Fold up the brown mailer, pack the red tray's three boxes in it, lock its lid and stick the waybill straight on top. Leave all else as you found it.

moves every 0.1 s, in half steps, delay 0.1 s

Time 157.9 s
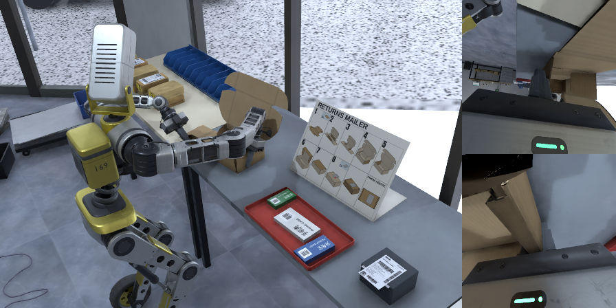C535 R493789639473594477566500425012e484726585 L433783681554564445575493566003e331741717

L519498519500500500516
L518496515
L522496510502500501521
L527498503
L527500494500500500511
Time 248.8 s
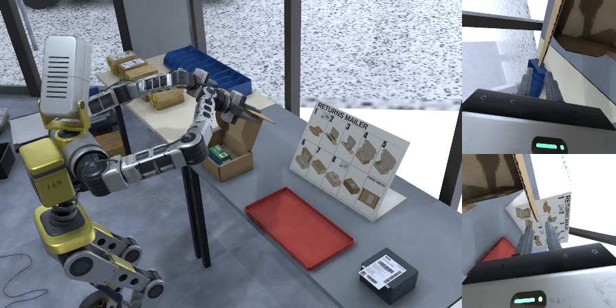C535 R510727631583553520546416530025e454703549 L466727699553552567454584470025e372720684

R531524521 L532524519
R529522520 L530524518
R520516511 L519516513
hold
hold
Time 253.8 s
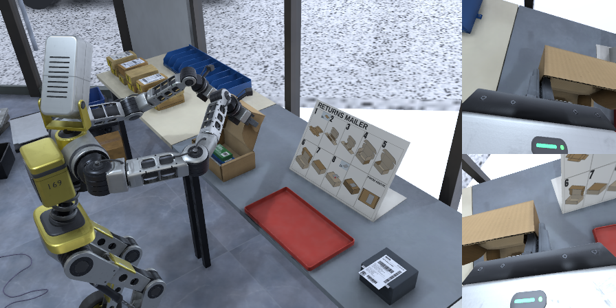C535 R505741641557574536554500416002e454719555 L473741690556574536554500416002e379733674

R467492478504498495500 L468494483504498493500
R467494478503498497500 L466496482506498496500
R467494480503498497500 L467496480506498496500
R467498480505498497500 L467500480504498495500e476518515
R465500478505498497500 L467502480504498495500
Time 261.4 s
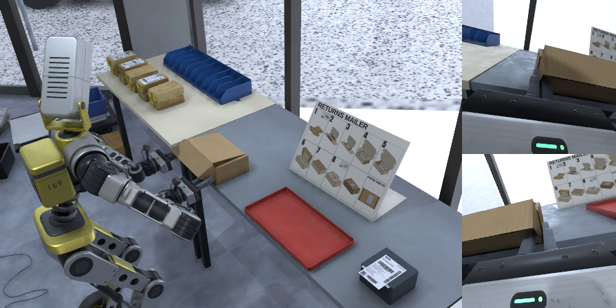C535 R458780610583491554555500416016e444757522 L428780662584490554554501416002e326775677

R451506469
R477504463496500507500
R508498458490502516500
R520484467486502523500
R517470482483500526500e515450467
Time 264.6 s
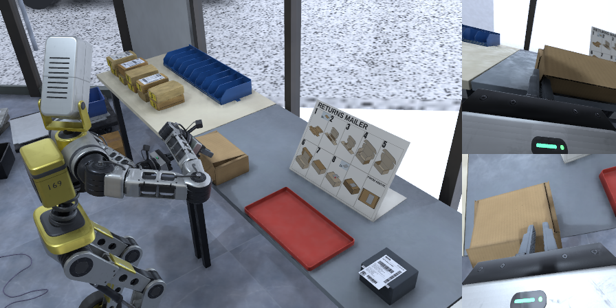C535 R460761625557573537554500416016e455732537 L428780662584490554554500416002e326775677

R500506549490500516500
R501520540492500512500
R502530530495500509500
R501524517
hold
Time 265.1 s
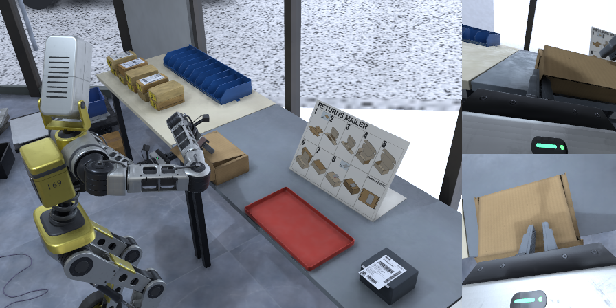C535 R460765635548582531554500416016e454731549 L428780662584490554554500416002e326774676

hold
hold
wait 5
L500502500500498500514
hold
L500500500500500500500
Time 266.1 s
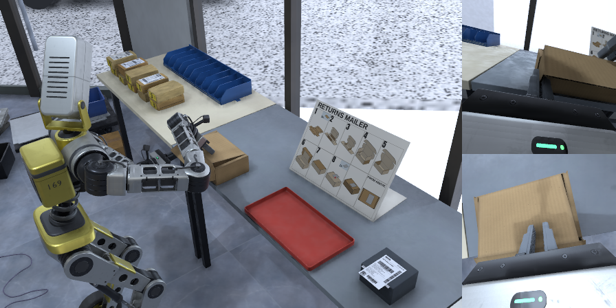C535 R460766636548582531554500416016e454732550 L428780662584490554554501416016e326775676

hold
L493500496
L477502486
L467506480
L463506477e484504499
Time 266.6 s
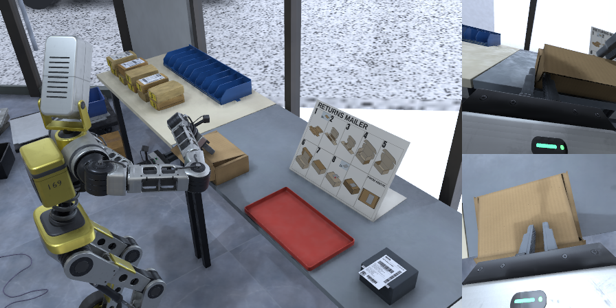C535 R460766636548582531554500416016e454732550 L426780660584490554554501416016e325775676

L463506477
L463504477
L472504482
L488502492
hold
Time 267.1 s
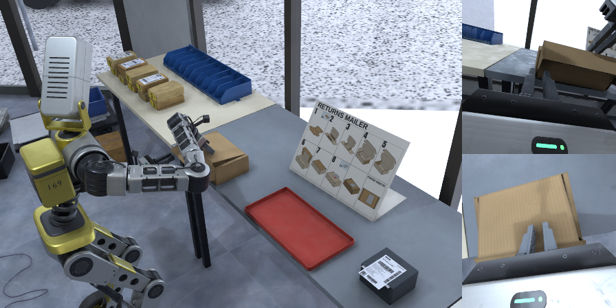C535 R460766636548582531554500416016e454732550 L417781654584490554554501416016e320776675

L500500500
hold
L494498487
L484492465
R500502500 L488480449501500498500
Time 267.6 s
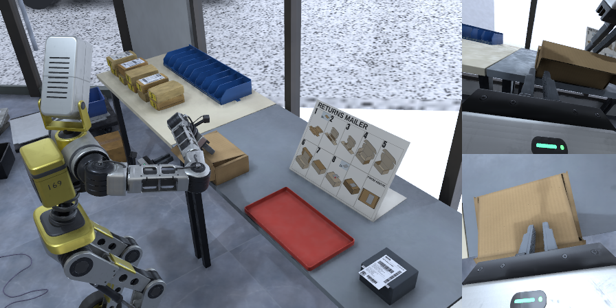C535 R460766636548582531554500416016e454732550 L416781652584490554554501416016e320777674

R500506500 L506464451
R500510500 L524456466497500501500e539512479
R500516500 L537460483496500505500
R500516500 L541478497496500507500
R500514500 L537502508496500507500
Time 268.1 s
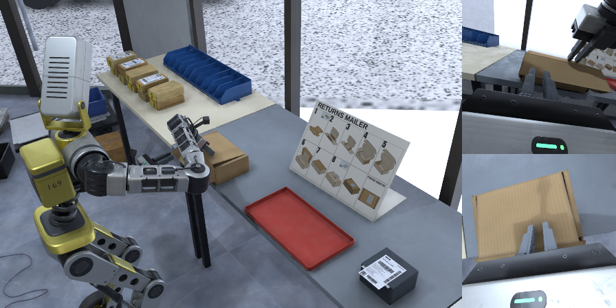C535 R460768635548582531554500416016e454733550 L420772643584492554554500416016e326780668

L526510511496500505500
R502504501 L513508506
L504502501499500502500
hold
hold
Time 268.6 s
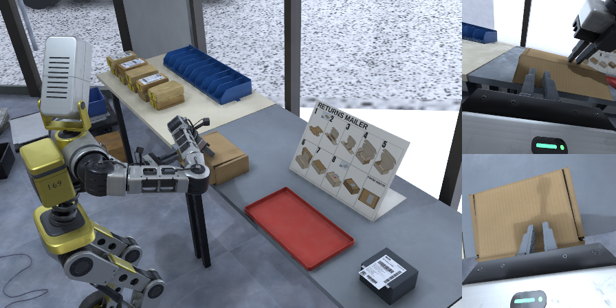C535 R460769635548582531554500416016e454734550 L425773645584496554554500416016e330781668

L505512504
L509522505
R500504500 L511524506
L513522506
L514520509
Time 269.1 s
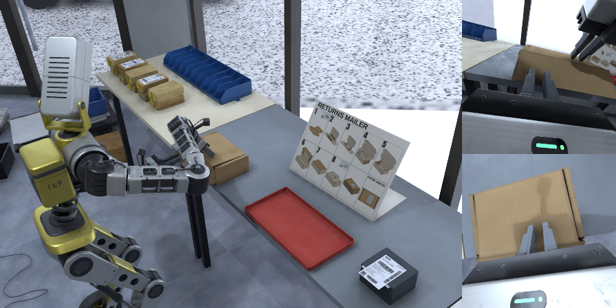C535 R460769635548582531554500416016e454734550 L427777646584496554554500416016e330781667

L515518511
R500500500 L515516511
R502502501 L517516512
L518514510e513496504
R500502500 L518512510
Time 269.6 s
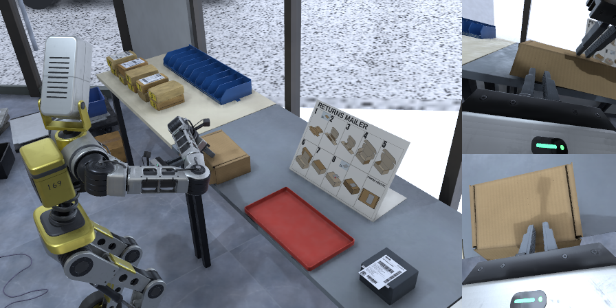C535 R460770635548582531554500416016e454734549 L431782649584496554554500416016e331781667

L510508508
hold
hold
R500504500 L508492490500506500500
R502506501 L517484476500514500500
R502510501 L526482460500518500500
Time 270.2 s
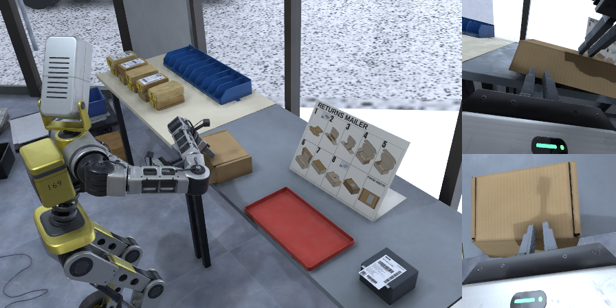C535 R460770635548582531554500416016e454734549 L433782649585496553553500415016e333780668

R502512501 L531488453500516500500
L531496458500512500500
L527504469500510500500e526498492
L522510486
L518514502
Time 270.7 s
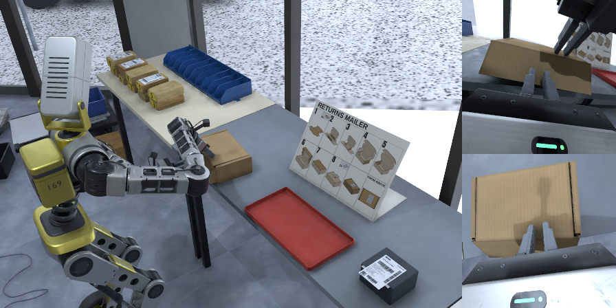C535 R460770635549581532554501416016e454734549 L440780639591496542542500409016e339780666

L518514508
R500508500 L520512511
L520512509
L520510509
hold
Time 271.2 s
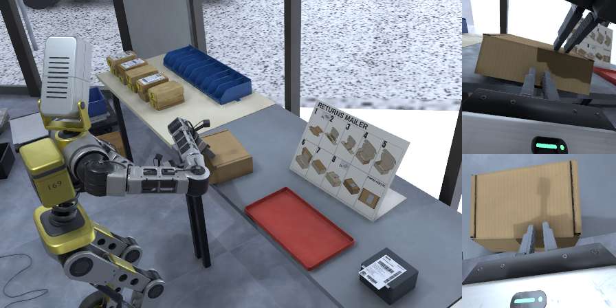C535 R461770636549581532554500416016e454735549 L445783640591496541541500409016e341780665

L507502504
hold
hold
R498510499 L507500504
R498512499 L511502506
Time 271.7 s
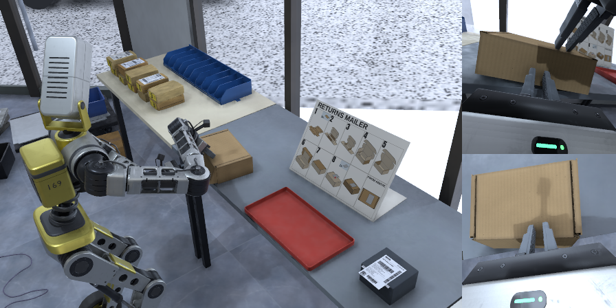C535 R461770636549581532554500416016e453735549 L446784640591496541541500409016e342779665

L515502507
L518502508
L520502509500500500500
L520500509
L518500508
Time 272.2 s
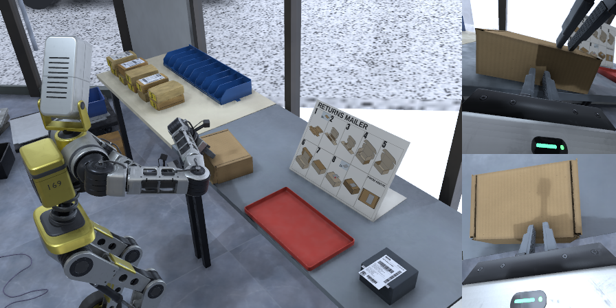C535 R461771636549581532554500416016e453735549 L449785642591496541541500409016e343779665

L518498508
hold
hold
hold
L508498503
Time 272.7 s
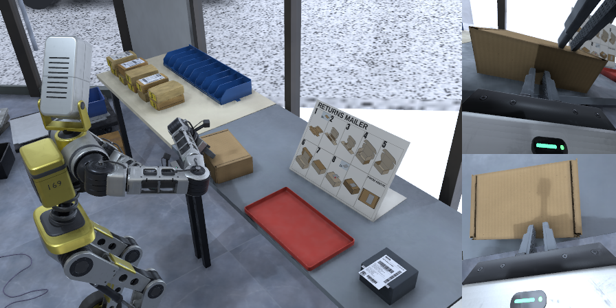C535 R461771636549581532554500416016e453735549 L451785643591497541541500409016e345779665

L511498504
hold
hold
hold
L494496498
R498510499 L481496494
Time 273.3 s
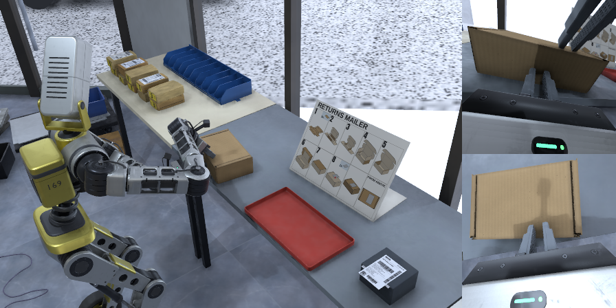C535 R461770636549581532554500416016e453735549 L452785643591496541541500409016e345779664

R498504499 L463496490e478502509
R498494499 L451494490
R497476497 L444484498
R495456496e506472502 L441476507
R494446492 L452466518
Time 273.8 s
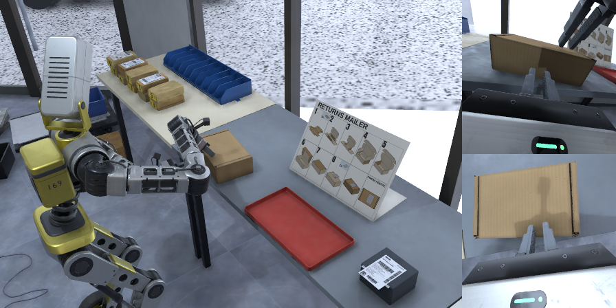C535 R460767635548582531554500416016e454734550 L440782641591496541541500409016e338779667

R495444490 L468462521
R498464493 L483474513
R499488496 L494490506
hold
hold
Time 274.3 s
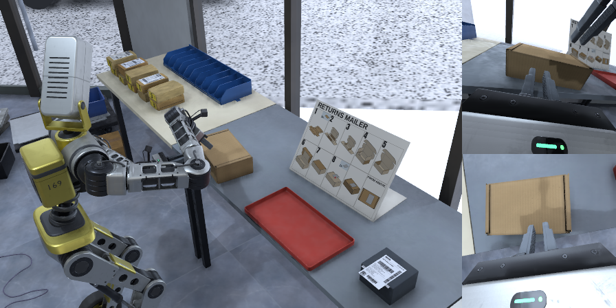C535 R459758633548582531554500416016e455728549 L434776645591496541541500409016e332777672

L487490525497502509500e487478532
L475478551491506520500
R499500502 L469470561490508524500
L469470559490508524500
L470468557492506525500
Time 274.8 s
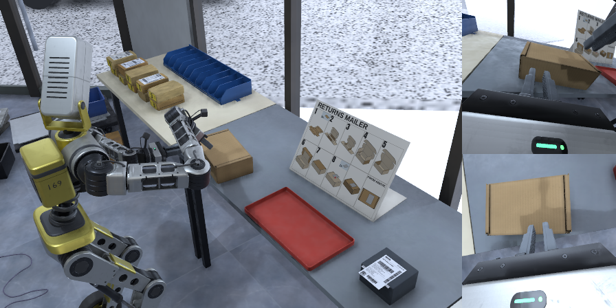C535 R459758634548582531554500416016e455728549 L429771655592511537537500407016e326770682

L471468554492506525500
L476466545490508528500e476418551
L483462539491510533500
L484460535490510535500
L485462533490510535500
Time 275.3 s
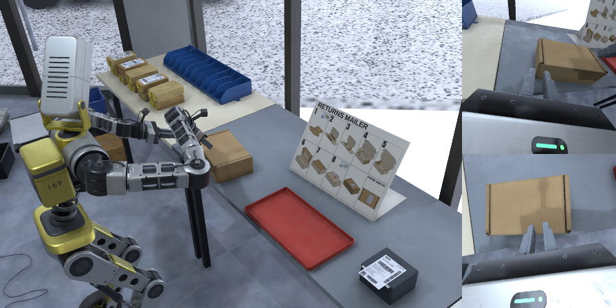C535 R459758634548582531554500416016e455728549 L422762668588538528529502404016e318750696

L485462533490508535500
L485462533490508535500
L483462532490510535500
L483460532490510535500
L483460532491510533500
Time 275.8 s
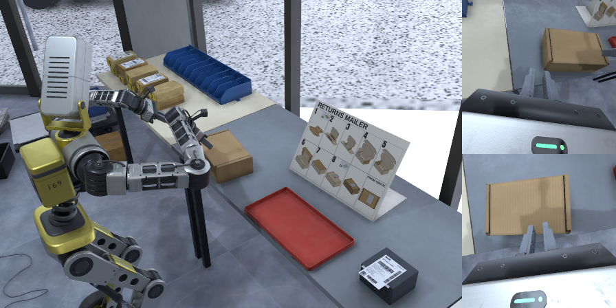C535 R459758634548582531554500416016e455728549 L418751677574566517521502402016e316732702

L483462526492510531500
L489478515495506521500
L496492505
hold
hold
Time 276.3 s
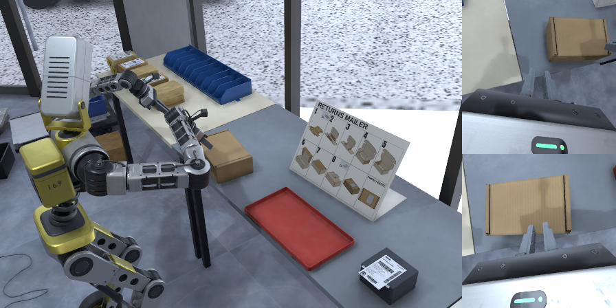C535 R459758634548582531554500416016e455728549 L415744681561579510515500401016e319726703

hold
B501500495
B501500487
B500500478
R501500498 L501500498 B500500469
L501500498 B500500461
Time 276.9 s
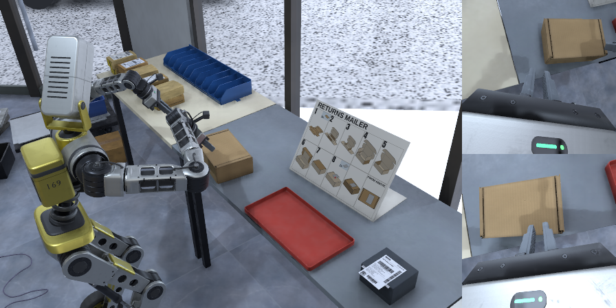C535 R462758628550582529550500413016e454728545 L420744678561579507510500401016e324726704

B500500452
R501500498 B500500445
L501500498 B500500438
B500500433
B500500428
